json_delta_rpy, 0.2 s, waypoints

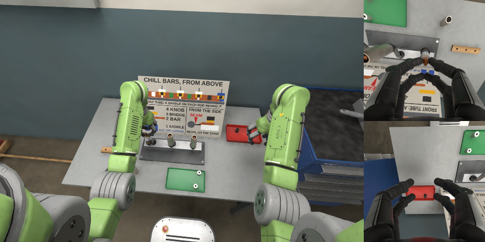R 473 -287 1024, 0 0 -100, -1 100 0, 40, tips 18 -28 147, 18 28 147, -18 28 146, -18 -28 146. L 495 202 983, 0 0 -100, -8 100 0, 9, tips 19 14 146, 18 -11 146, -18 -6 143, -18 6 143. Base. Head 5 55. Camera 105 7 1646, 57 5 -82, 9 -100 0

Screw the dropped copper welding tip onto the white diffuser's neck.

{"right": {"position": {"x": -0.1, "y": -0.1, "z": 0.0}, "thumb": {"thumb_x": 0.0, "thumb_y": -0.1, "thumb_z": 0.0}, "index": {"index_x": 0.0, "index_y": 0.1, "index_z": -0.1}, "middle": {"middle_x": 0.0, "middle_y": 0.1, "middle_z": -0.1}, "ring": {"ring_x": 0.0, "ring_y": -0.1, "ring_z": -0.1}}, "left": {"position": {"x": -0.5, "y": -4.2, "z": -0.7}, "rotation": {"roll": 0.0, "pitch": 0.1, "yaw": -9.5}, "grip": 0.00, "thumb": {"thumb_x": -0.1, "thumb_y": -8.7, "thumb_z": -3.9}, "index": {"index_x": 0.0, "index_y": 11.9, "index_z": -5.2}, "middle": {"middle_x": 0.0, "middle_y": 7.4, "middle_z": -3.5}, "ring": {"ring_x": 0.0, "ring_y": -7.4, "ring_z": -3.5}}, "base": {"forward": 0.1, "left": 0.0, "turn_left": 0.0}, "head": {"pan": 0.1, "tilt": 0.0}}
